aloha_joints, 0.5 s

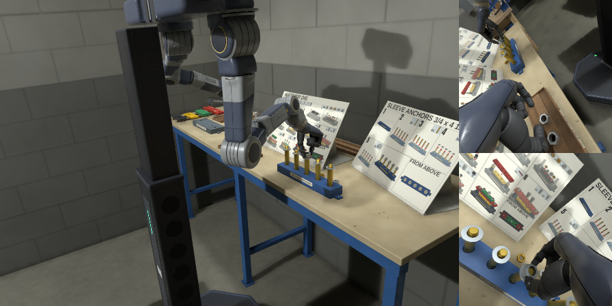R joints 79 2 -105 98 -13 -63 25, 443 -73 124, 1 0 -100, 100 6 1, 10, tips 15 28 124, 16 62 125, 7 45 63, -10 42 56, -22 41 51. L joints 77 61 -105 63 107 -74 -110, 384 371 101, 0 0 -100, 0 100 0, 19, tips 17 -23 107, 17 -71 108, 6 -43 74, -10 -40 66, -21 -39 59. Torso joints 809. Base. Camera -357 -979 595, 43 83 -35, 87 -48 -8
[1.344, 1.067, -1.828, 1.093, 1.874, -1.284, -1.916, 0.20, 0.017, -0.023, 0.107, 0.017, -0.071, 0.108, 0.006, -0.043, 0.074, -0.010, -0.040, 0.066, -0.021, -0.039, 0.059, 1.387, 0.030, -1.837, 1.714, -0.229, -1.104, 0.439, 0.11, 0.015, 0.028, 0.124, 0.016, 0.062, 0.125, 0.007, 0.045, 0.063, -0.010, 0.042, 0.056, -0.022, 0.041, 0.051, 0.809, 0.000, 0.000, 0.000]

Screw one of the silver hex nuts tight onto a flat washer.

[1.344, 1.067, -1.829, 1.096, 1.873, -1.283, -1.913, 0.20, 0.017, -0.023, 0.107, 0.016, -0.071, 0.107, 0.006, -0.043, 0.073, -0.010, -0.040, 0.065, -0.021, -0.039, 0.059, 1.372, -0.093, -1.815, 1.680, -0.476, -1.174, 0.659, 0.14, 0.015, 0.025, 0.124, 0.016, 0.065, 0.126, 0.007, 0.045, 0.064, -0.010, 0.041, 0.056, -0.021, 0.041, 0.051, 0.809, 0.000, 0.000, 0.000]
